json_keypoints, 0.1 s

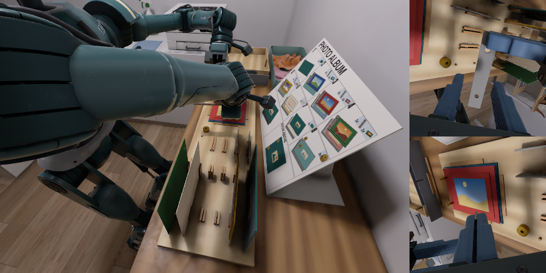R 455 83 984, -3 69 -73, 7 -72 -69, 2. L 402 122 1007, 1 -68 -73, 1 -73 68, 36. Base. Camera 476 -388 1316, -15 69 -71, 98 20 -2
{"right": {"points": [458.9, 0.2, 1071.0, 454.6, 90.5, 991.3, 456.2, 74.9, 976.5]}, "left": {"points": [401.7, 202.9, 1094.8, 402.6, 100.9, 1025.7, 402.3, 142.1, 987.6]}, "base": [0.0, 0.0, 0.000]}

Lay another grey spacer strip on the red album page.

{"right": {"points": [457.3, -3.0, 1072.5, 456.3, 89.0, 994.8, 456.5, 74.7, 980.5]}, "left": {"points": [401.4, 200.0, 1093.2, 402.1, 95.3, 1028.1, 401.6, 135.0, 988.5]}, "base": [0.2, -0.1, 0.000]}
